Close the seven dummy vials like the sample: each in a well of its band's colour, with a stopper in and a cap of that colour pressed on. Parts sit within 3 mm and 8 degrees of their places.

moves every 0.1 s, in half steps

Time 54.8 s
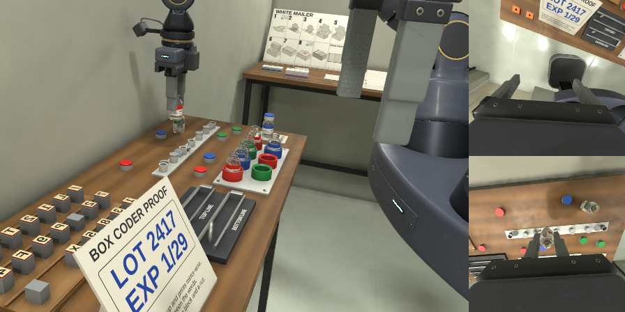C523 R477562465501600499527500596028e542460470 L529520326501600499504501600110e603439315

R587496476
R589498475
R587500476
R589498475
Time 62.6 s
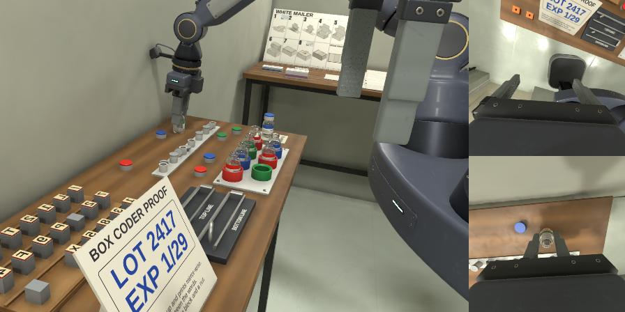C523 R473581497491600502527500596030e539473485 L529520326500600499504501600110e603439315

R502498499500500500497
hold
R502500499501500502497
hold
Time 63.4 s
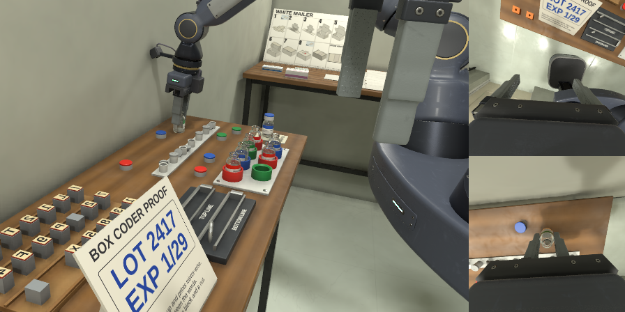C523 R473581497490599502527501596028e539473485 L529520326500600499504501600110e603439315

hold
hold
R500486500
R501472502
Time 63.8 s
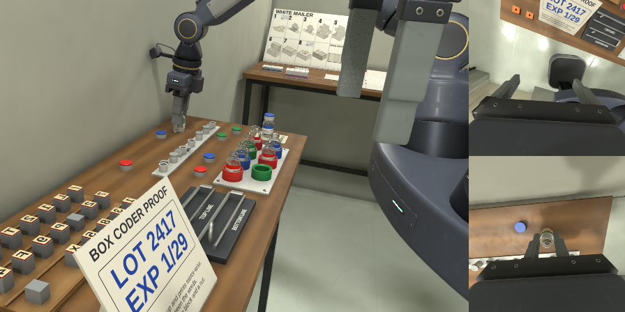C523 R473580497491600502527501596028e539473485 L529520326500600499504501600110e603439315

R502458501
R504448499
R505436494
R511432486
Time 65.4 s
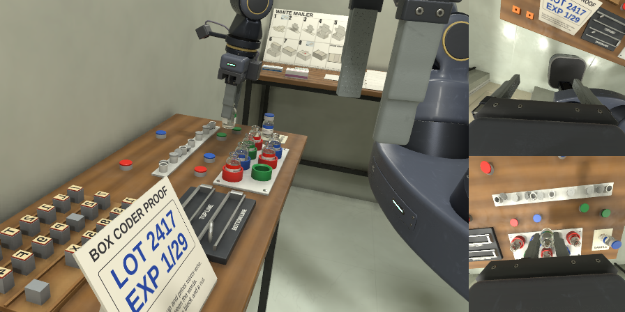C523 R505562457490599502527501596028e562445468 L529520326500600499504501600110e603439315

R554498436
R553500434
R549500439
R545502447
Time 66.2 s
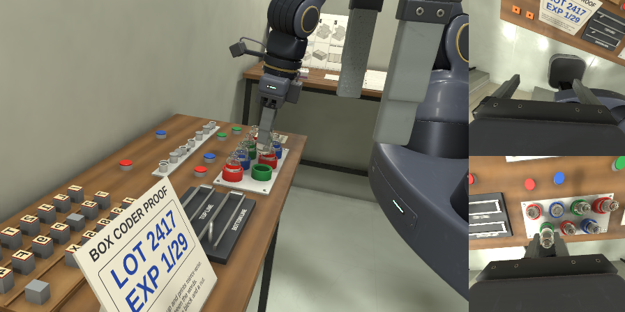C523 R522567436490600502527500596028e562442456 L529520326500600499504501600110e603439315

R504532501
R504526501
R504518501
R502514499
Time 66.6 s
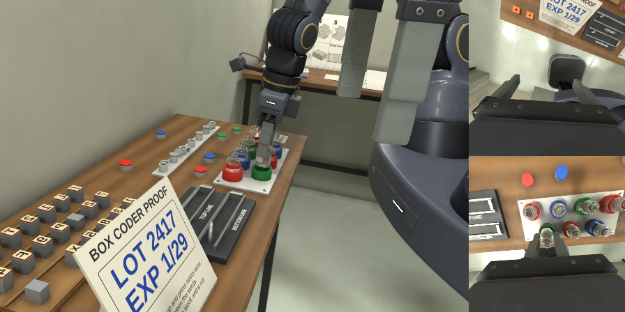C523 R522573435490600502527501596028e557445452 L529520326500600499504501600110e603439315

R502514501
R501514502
R501514502
R501514502
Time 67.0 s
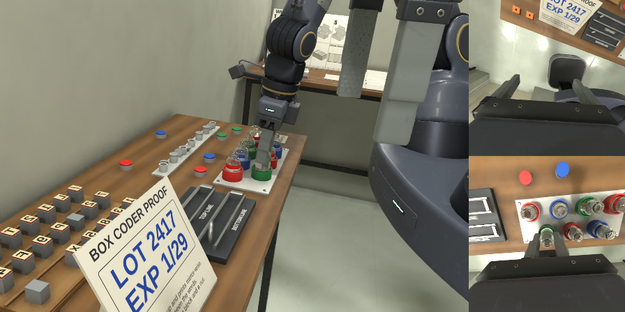C523 R522576436491600502527501596028e554446450 L529520326500600499504501600110e603439315

R500514500
R500512500
R500508500
hold
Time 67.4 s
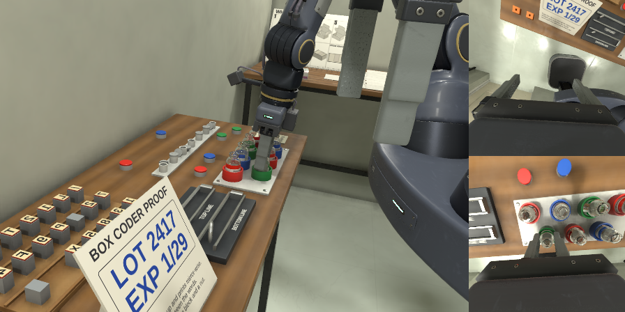C523 R522579436491600502527501596028e552448448 L529520326500600499504501600110e603439315

hold
R502500501500500500514
hold
hold
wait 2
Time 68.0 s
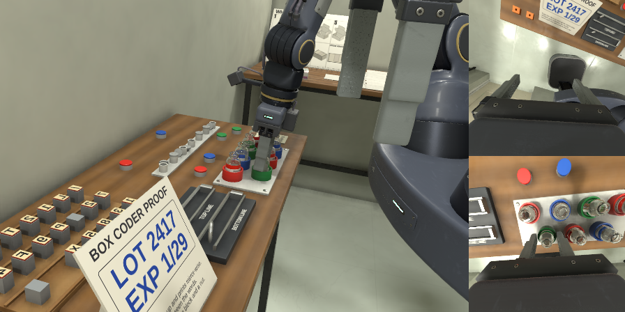C523 R522579436491600502527500596042e552448448 L529520326500600499504501600110e603439315

hold
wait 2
R502484501
R502468501
R502454501
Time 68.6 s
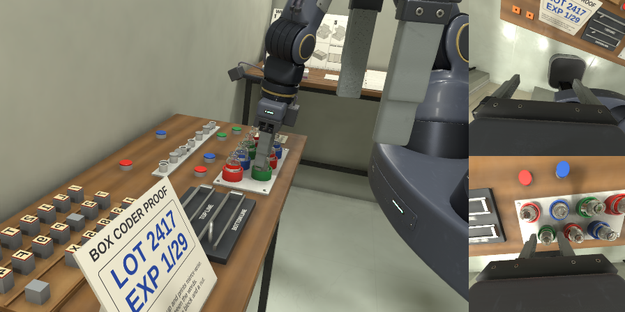C523 R522576436491600502527500596042e555446451 L529520326500600499504501600110e603439315

R501450502500498500500
R492452502500492500500
R482462503500482500500
R473478506501474498500
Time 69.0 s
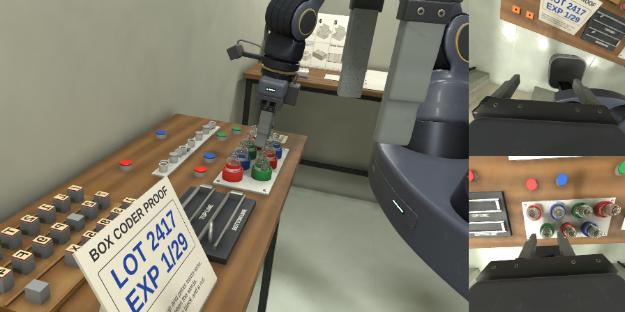C523 R520566436490600502521500598042e562442458 L529520326500600499504501600110e603439315

R469490507501468498500
R469498507501466498500
R469500507501466498500
R468500505501466498500
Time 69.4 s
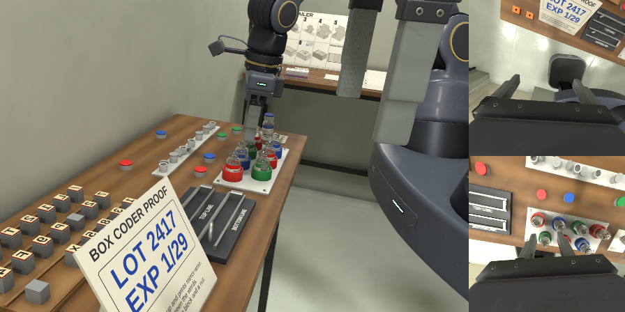C523 R513565438493600500496499600042e559445462 L529520326500600499504501600110e603439315

R468500505501466498500
R467500508500466500500
R467500510500466500497
R470498511501466498500
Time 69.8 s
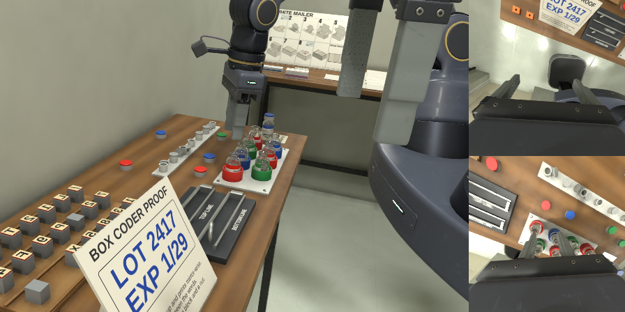C523 R506566439494600499471499596042e555448466 L529520326500600499504501600110e603439315

R467498510501466498500
R469498507501466498500
R469498507502466499500
R469498507502468499500
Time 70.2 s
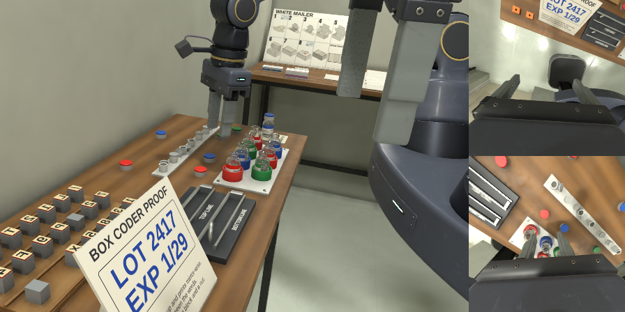C523 R498565441496600499447499585042e551452469 L529520326500600499504501600110e603439315

R469498507501468498500
R469498507499466498497
R469500507499466498500e480524518
R469500507502466499497
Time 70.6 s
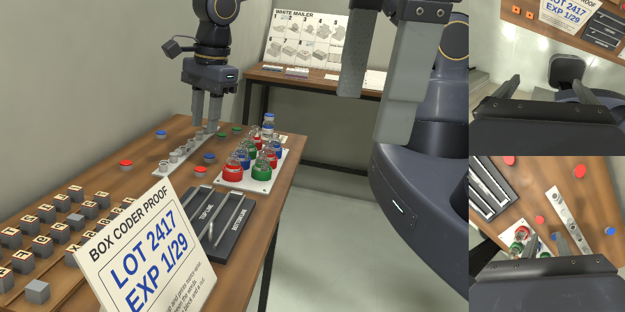C523 R491565443498600499427500569035e547457472 L529520326500600499504501600110e603439315

R469500509502466499500
R467498510502466499497
R467498508501466498500
R469500507501468498497
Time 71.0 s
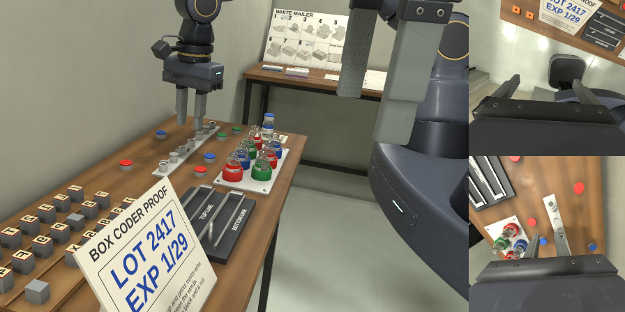C523 R484565444500600500412500548029e542462474 L529520326500600499504501600110e603439315

R473502506501470498500
R476508505502472499500
R481516506500478500500
R489530505500488500500
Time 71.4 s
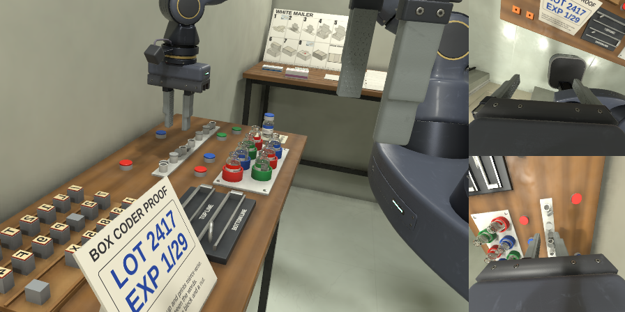C523 R478567446501600500404501529026e538467474 L529520326500600499504501600110e603439315

R495542504
R499546502
R501538502
R502528501
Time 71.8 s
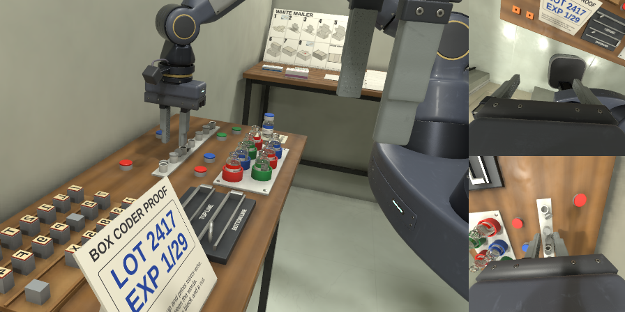C523 R477576446501600501404501527026e534472474 L529520326500600499504501600110e603439315

R502522499
hold
R500502500
hold
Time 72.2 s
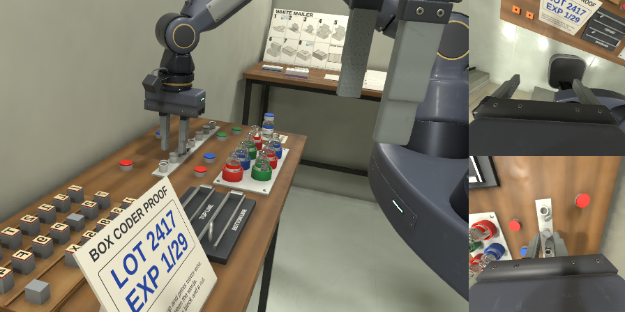C523 R477580446501600501404501527026e533474474 L529520326500600499504501600110e603439315

hold
R504504499
R503508497
R503510497
R501508498
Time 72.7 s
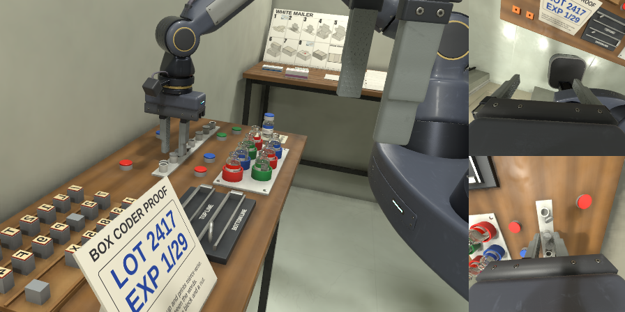C523 R477581446501600501404501527026e533474473 L529520326500600499504501600110e603439315

R502508499
R502508499
hold
hold
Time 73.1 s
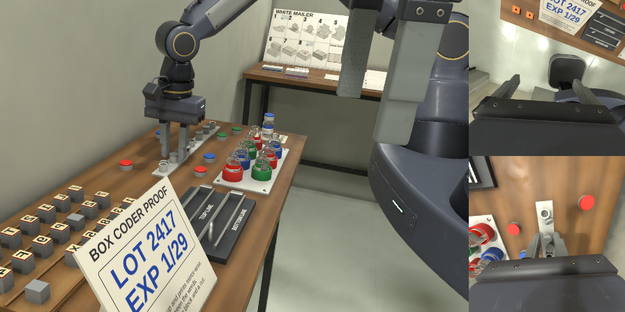C523 R477583445501600501404501527026e532475473 L529520326500600499504501600110e603439315

hold
R501498502
R499498502
hold
hold
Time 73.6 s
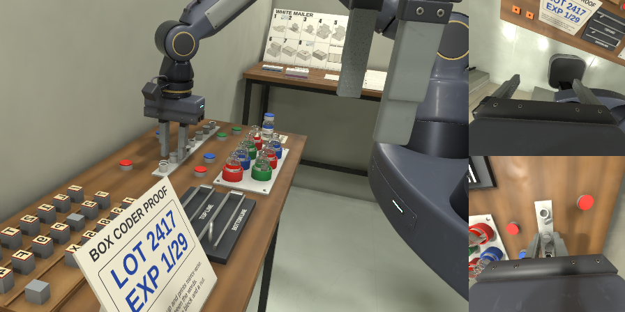C523 R477583446501600501404501527026e532475473 L529520326500600499504501600110e603439315

R502498501500500500497
hold
hold
R502498499
R502498499500500500497
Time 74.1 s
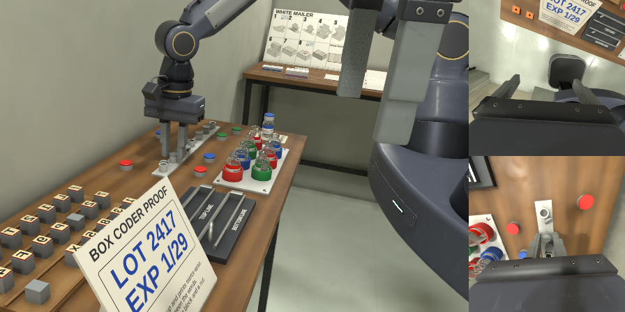C523 R477583446501600501404501527020e532475473 L529520326500600499504501600110e603439315

hold
R502498499500500500497
hold
R501498502500500500497
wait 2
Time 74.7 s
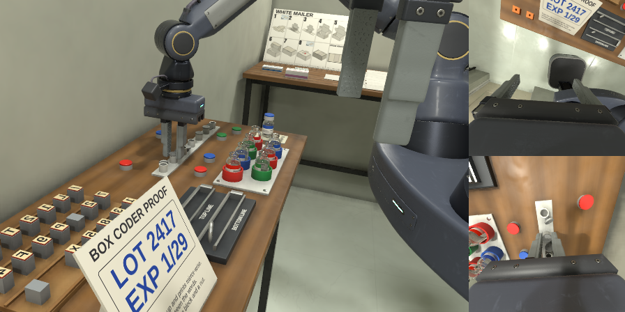C523 R477583446502600501404501527018e532475473 L529520326500600499504501600110e603439315

hold
R500492500
R500482500
R500472500
R502466499
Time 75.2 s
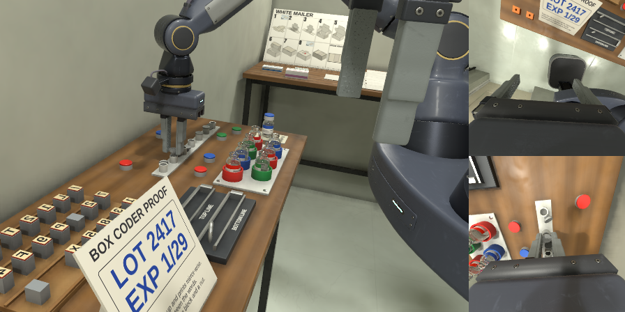C523 R477579446501600501404501527018e533474473 L529520326500600499504501600110e603439315

R504458499
R505452496
R514448492
R528452487
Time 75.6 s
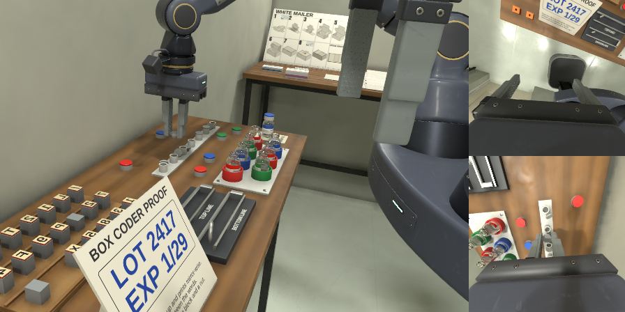C523 R478570445501600501404501527018e537468474 L529520326500600499504501600110e603439315

R547470482
R563490475e526470505
R565500472
R563498475
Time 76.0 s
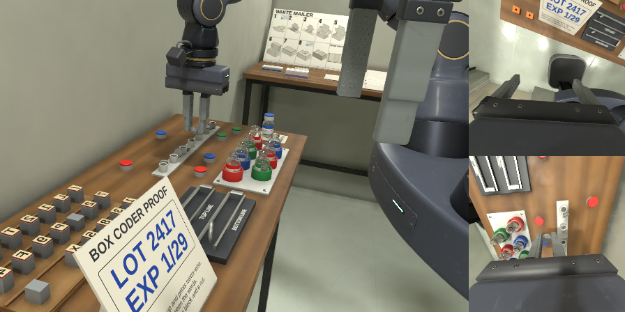C523 R489566440501600501404501527018e543461474 L529520326500600499504501600110e603439315

R558498476
R554498479
R549498481
R542498481
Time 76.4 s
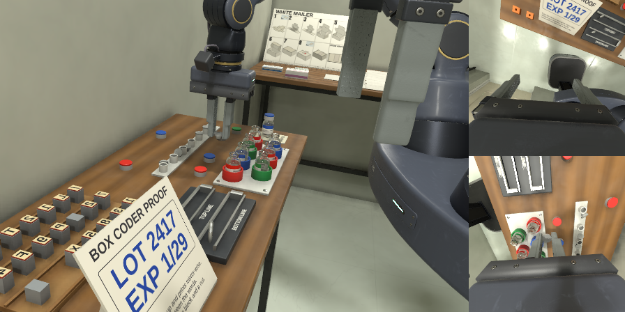C523 R501566435501600501404501527018e547456472 L529520326500600499504501600110e603439315

R537502483
R531504486
R523512493
R511518497
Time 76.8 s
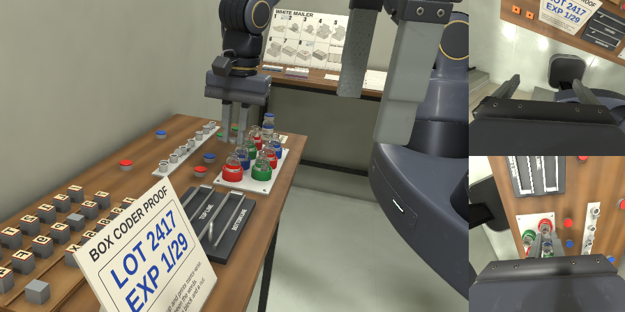C523 R507567432501600501404501527018e548455471 L529520326500600499504501600110e603439315

R506518500
R502512501
R502506501
hold
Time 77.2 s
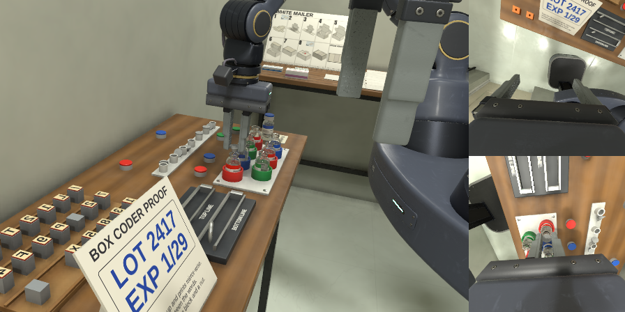C523 R508570432501600501404501527018e547456470 L529520326500600499504501600110e603439315

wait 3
R502500499
R501500498
R502502499
R502504499
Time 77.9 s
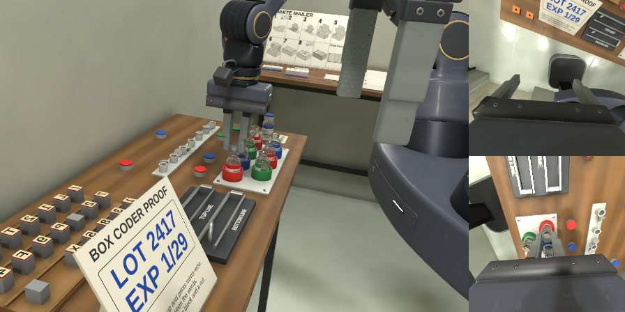C523 R508571432502600501404501527018e546456470 L529520326500600499504501600110e603439315

R502504501
R502502501
R502502501
R502502499
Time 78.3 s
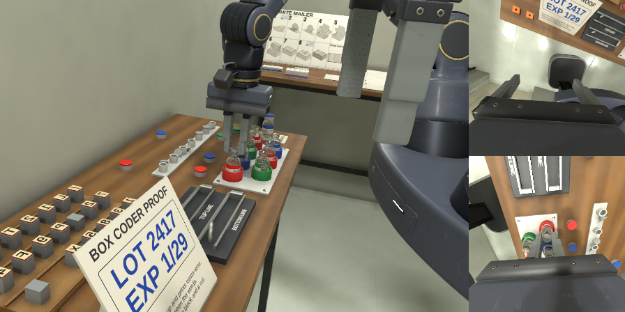C523 R508572432502600501404501527018e546456470 L529520326500600499504501600110e603439315

R500502500
R500502500
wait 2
R502498501500500500509
hold
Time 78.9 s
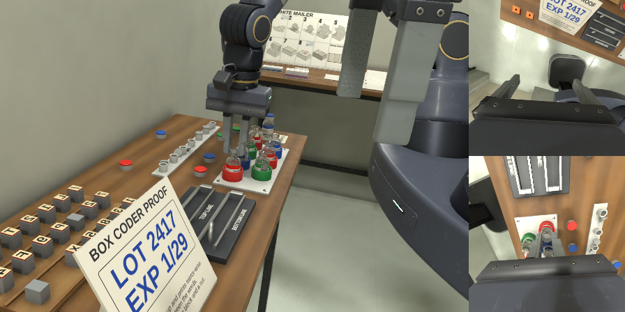C523 R508572432502600501404501527018e546457470 L529520326500600499504501600110e603439315

hold
hold
hold
hold
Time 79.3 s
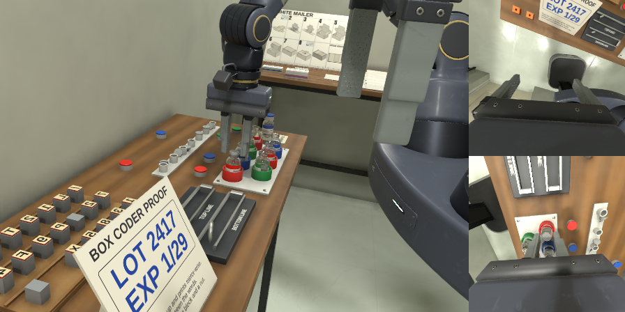C523 R508572432502600501404501527027e546457470 L529520326500600499504501600110e603439315

R502488499
R501476502
R495476518
R488484537
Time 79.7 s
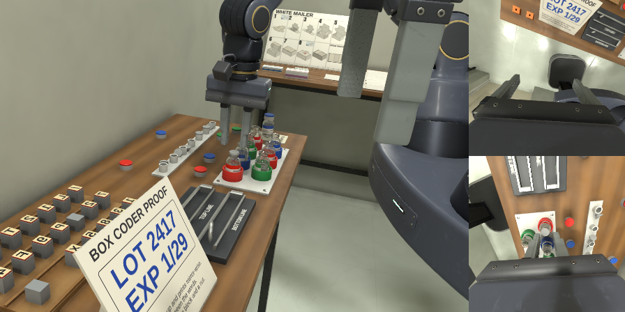C523 R507568434502600501404501527027e548455471 L529520326500600499504501600110e603439315

R478490553
R473496564
R472500573
R473502577
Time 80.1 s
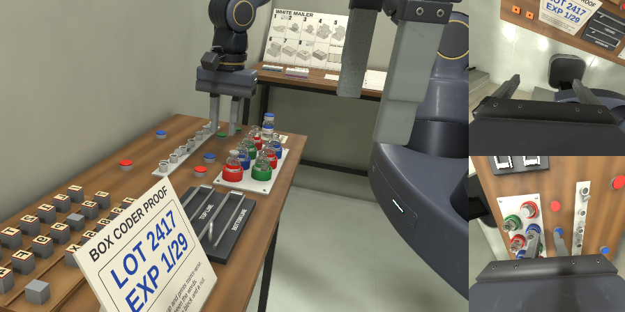C523 R501568448502600500404502527027e550456478 L529520326500600499504501600110e603439315

R472502580
R469500583501500502500
R469500583
R469500578
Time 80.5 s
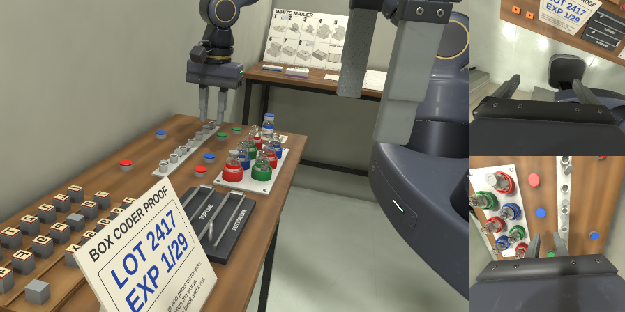C523 R494568466501600500404501527027e551459485 L529520326500600499504501600110e603439315

R469498578
R471500571
R478512559
R484526543
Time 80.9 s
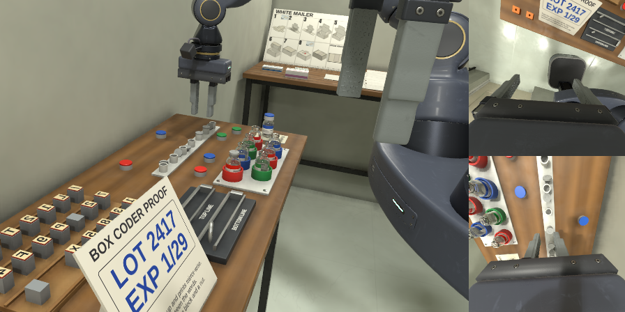C523 R488570480501600500404501527027e551464490 L529520326500600499504501600110e603439315

R490538522
R496542507
R502538499
R503530497
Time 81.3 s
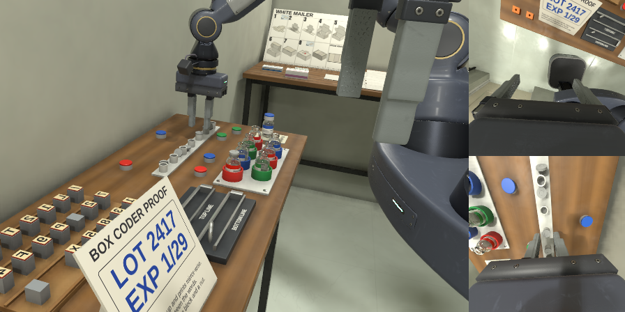C523 R487579482501600501404501527027e547469492 L529520326500600499504501600110e603439315

R503524497
R504520499
R502510499
hold
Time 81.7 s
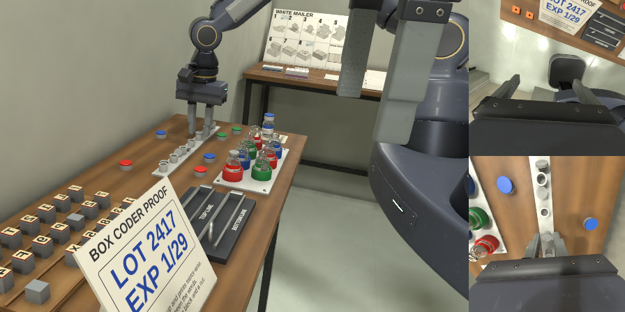C523 R488582482501600501404501527027e545471492 L529520326500600499504501600110e603439315

R502500499
hold
hold
hold
R502498499500500500497
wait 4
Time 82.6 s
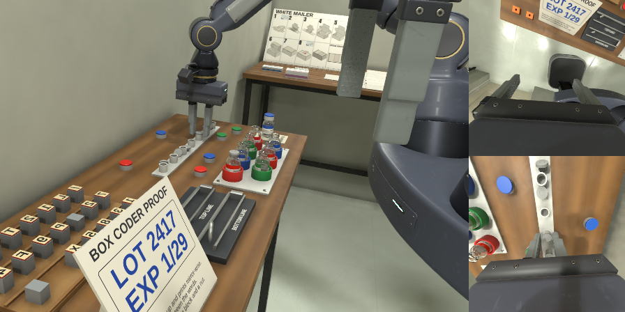C523 R488583482501600501404501527024e545471492 L529520326500600499504501600110e603439315

R502498499500500500497
hold
R500498500500500500497
hold
